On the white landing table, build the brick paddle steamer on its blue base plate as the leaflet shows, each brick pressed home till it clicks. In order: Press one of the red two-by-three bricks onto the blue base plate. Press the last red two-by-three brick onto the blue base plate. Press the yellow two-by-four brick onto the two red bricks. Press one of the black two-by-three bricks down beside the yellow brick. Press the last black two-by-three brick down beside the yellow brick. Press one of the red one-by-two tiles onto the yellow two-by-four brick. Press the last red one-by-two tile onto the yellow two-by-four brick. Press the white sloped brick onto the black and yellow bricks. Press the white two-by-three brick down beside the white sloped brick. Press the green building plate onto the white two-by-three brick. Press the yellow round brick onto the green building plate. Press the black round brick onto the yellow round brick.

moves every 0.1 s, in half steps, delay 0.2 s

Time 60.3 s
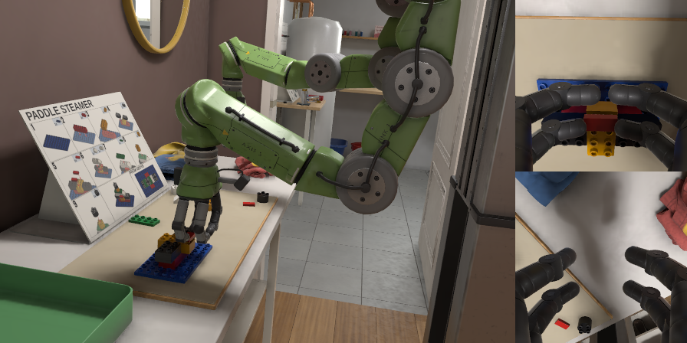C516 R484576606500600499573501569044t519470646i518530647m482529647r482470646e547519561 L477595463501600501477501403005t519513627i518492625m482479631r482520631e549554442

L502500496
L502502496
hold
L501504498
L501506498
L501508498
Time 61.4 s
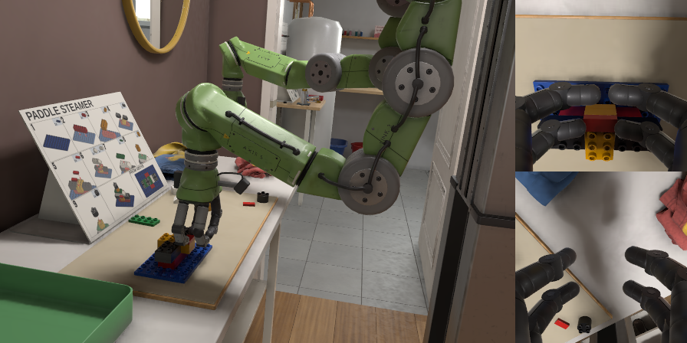C516 R484576606500600499573501569044t519470646i518530647m482529647r482470646e546519561 L477596462500600501477501403005t519513627i518492625m482479630r482520630e549555442

L501506498
L501502498
L501500498t500504502i500495502m500508497r500492497
Lt500511504i500486504m500499499r500501499
L501500498t500515503i500481504m500493500r500508500
Lt500512502i500484504m500491501r500509501
L501498498i500490502m500492501
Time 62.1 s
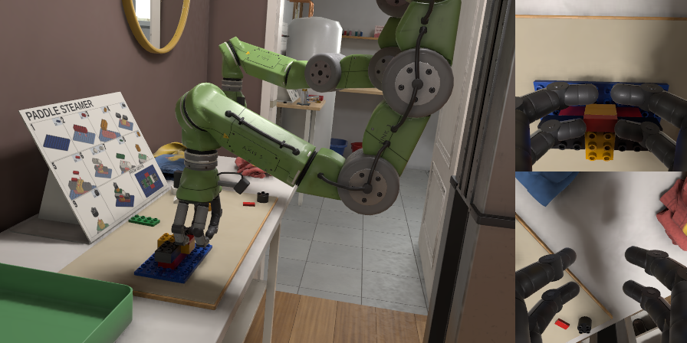C516 R484576606500600499573501569044t519470646i518530647m482529647r482470646e546519561 L477596462500600501477501403014t519517629i518487627m482479630r482520630e549555442

Lm500496501
Lm500499500r500501500
hold
L503496499
L503482499
L503468503
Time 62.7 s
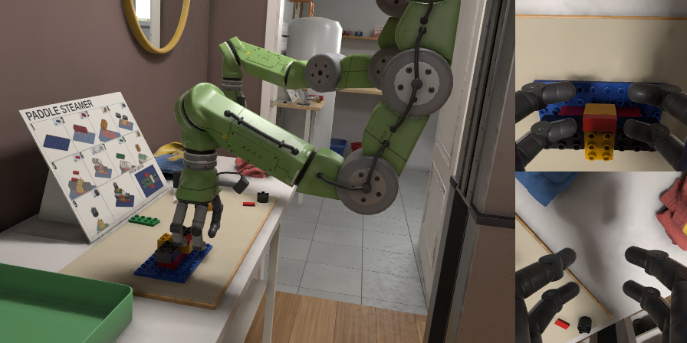C516 R484576606500600499573501568044t519470646i518530647m482529647r482470646e547519561 L477596462500600501477501403042t519529631i518471631m482471631r482529631e549555442

L507468523500510500500
L515476549500522500500
L522486572500532500500
L526494584500536500500
L526498589500540500500
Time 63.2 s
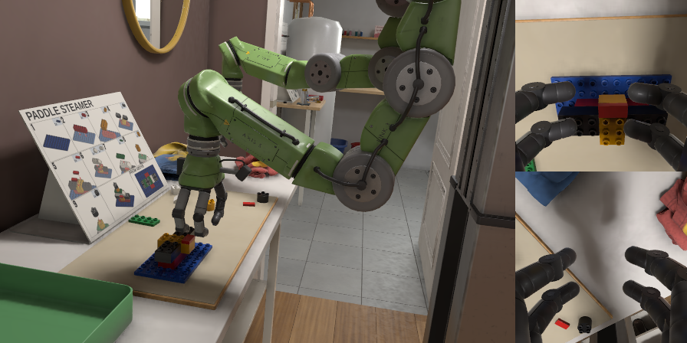C516 R484576605500600499573501569044t519470646i518530647m482529647r482470646e546519561 L478590467500600501470501405042t519529631i518471631m482471631r482529631e548554443

L526498589500540500500
L526498587500540500500
L526498587503540499500
L527498585503540499500
L527498585502540501500
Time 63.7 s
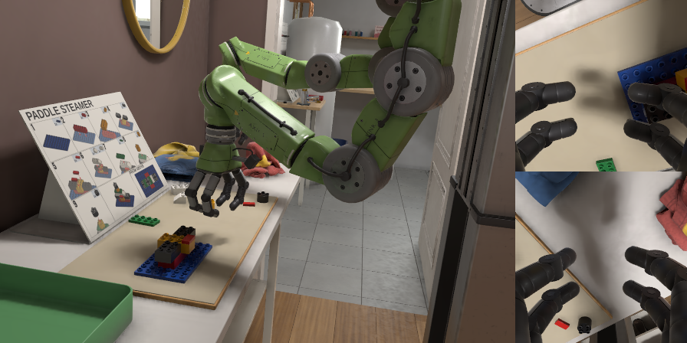C516 R484576606500600499573501569044t519470646i518530647m482529647r482470646e546519561 L485590490500600499440499420042t519529631i518471631m482471631r482529631e545552449

L526500584502538501500
L525502586503538499500
L524506588503540499500
L525510586502540501500
L526510587502540501500
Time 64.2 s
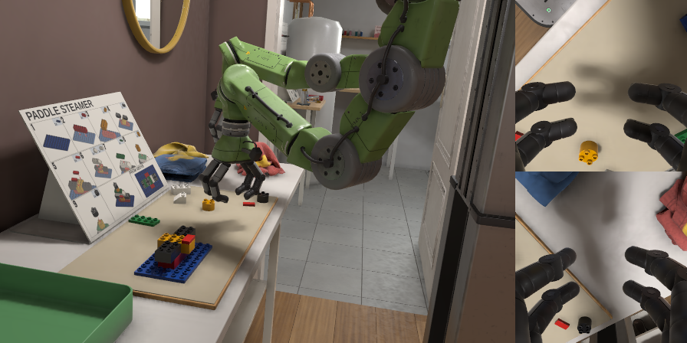C516 R484576606500600499573501569044t519470646i518530647m482529647r482470646e547519561 L491590513500600499416500446042t519529631i518471631m482471631r482529631e542550459

L528512588502540501500
L528516588502540501500
L526522584502536501500
L520530566503530499500
L512534545503522499500
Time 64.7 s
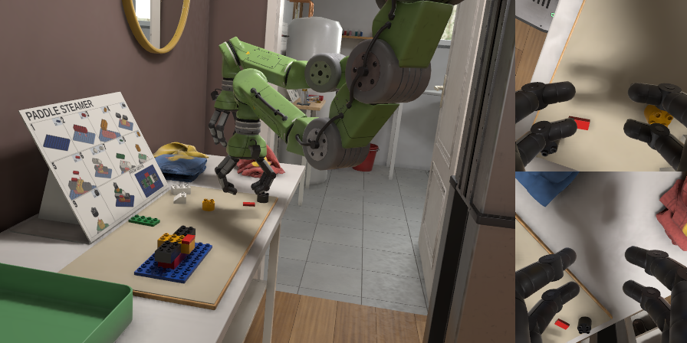C516 R484576606500600499573501569044t519470646i518530647m482529647r482470646e547519560 L498594537500600499402500480042t519529631i518471631m482471631r482529631e539545473

L506522520
L500506504504502502500
L500500496
hold
hold
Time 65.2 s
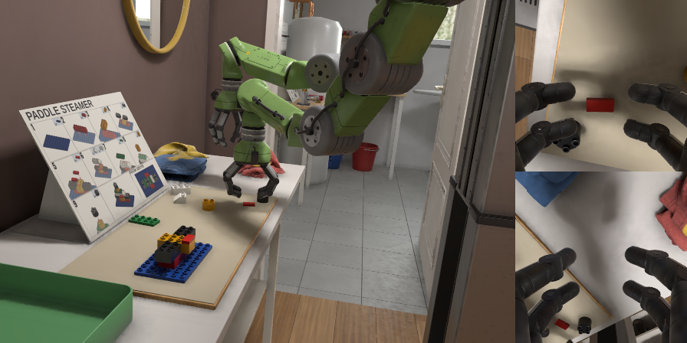C516 R484576606500600499573501569044t519470646i518530647m482529647r482470646e547519560 L501600548500600499400500496042t519529631i518471631m482471631r482529631e539542480

hold
L502524496
L504544495
L504542495
L501520498t500496500i500503500m500503500r500497500
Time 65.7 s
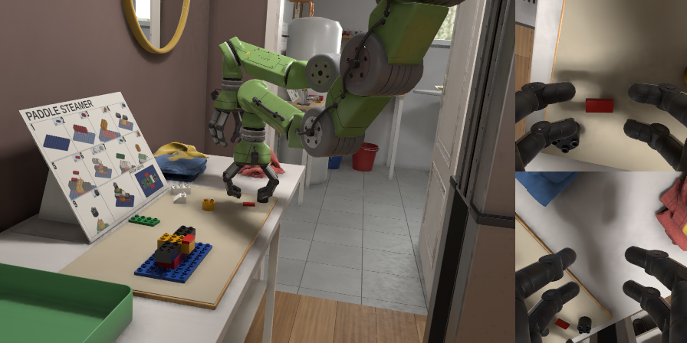C516 R484576606500600499573501569044t519470646i518530647m482529647r482470646e547519560 L501601548500600500400500496042t519529631i518471631m482471631r482529631e539542480

L501508498t500491500i500509500m500508500r500492500
Lt500488500i500512500m500512500r500488500
Lt500490500i500511500m500512500r500489500
Li500505500m500505500r500498500
Lt500507499i500501499m500502498r500498498
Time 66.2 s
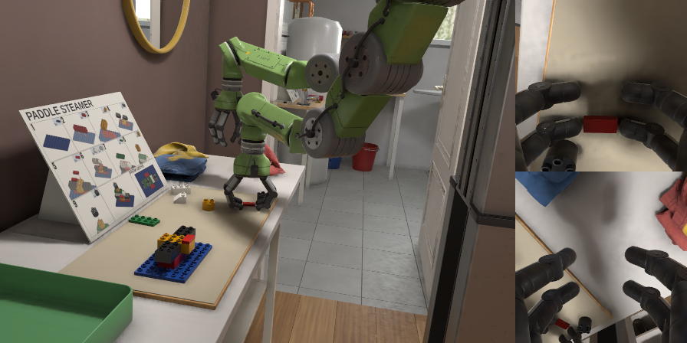C516 R484576606500600499573501569044t519470646i518530647m482529647r482470646e547519560 L501608547500600500400500496027t519521631i518478631m482477631r482523631e539543479

Lt500506498i500503497m500506496r500494496
Lr500493497
hold
Li500501500
hold
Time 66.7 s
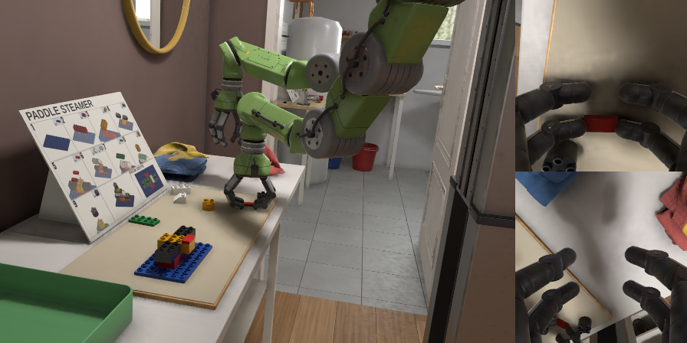C516 R484576606500600499573501569044t519470646i518530647m482529647r482470646e547519560 L501608547500600500400500496020t519522629i518486628m482479630r482521630e539543479

L501494498
L501488498
L499476497500502500500i500501500m500506498
L498464495t500499500i500502499m500507497r500493497
L490460482500512500500t500498500m500508497r500492497
L481462465500522500500i500503498m500509496r500491496
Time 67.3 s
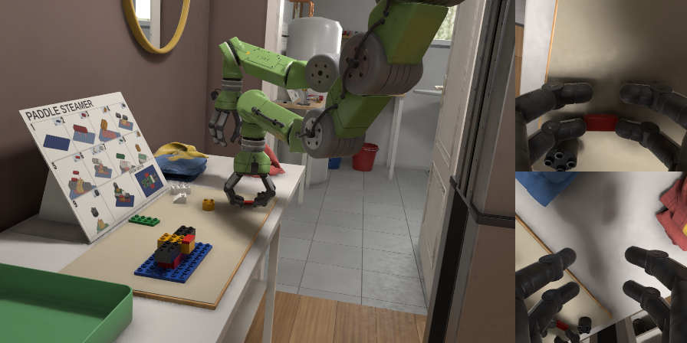C516 R484576606500600499573501569044t519470646i518530647m482529647r482470646e547519560 L501605547500600500400500496020t519522629i518486628m482479630r482521631e539543479

L475468449500532500500t500498499r500490496
L473474444500536500500t500498499i500503499m500510496r500489495
L472480441498538499500t500498499i500503499m500511495
L469484442498540499500t500498499i500503499m500512495r500488494
L467486441497540501500t500498499m500513494r500487494
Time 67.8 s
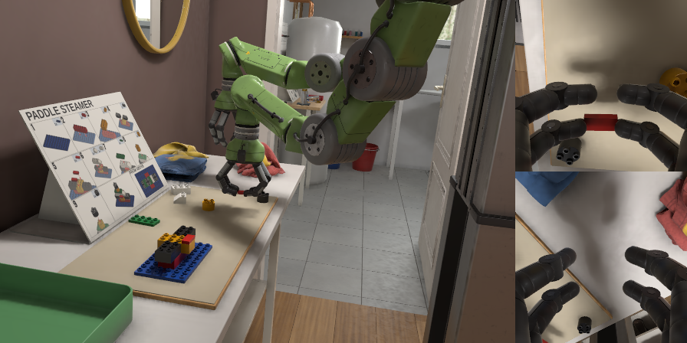C516 R484576606500600499573501569044t519470646i518530647m482529647r482470646e547519560 L496597539500600501401500517014t519519628i518489627m482479630r482521631e538545473

L468486444499540502500i500502499
L469488442500538500500
L468490439498538499500
L468492439498538499500
Re497498501 L467492441499540502500e492508479
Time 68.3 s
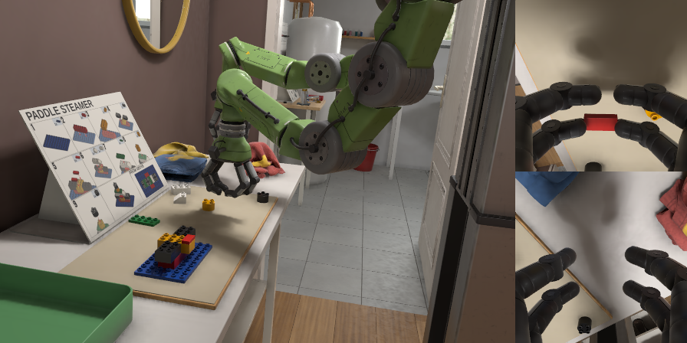C516 R484576606500600499573501569044t519470646i518530647m482529647r482470646e547519561 L487593524500600500413500550009t519517627i518492625m482479630r482521631e537547466

L467492441500540500500e493508477
L468492439498540499500e492504479
L469492442497538501500e494498480
L472496441499538502500e494500480
L470496440500538500500e494500480
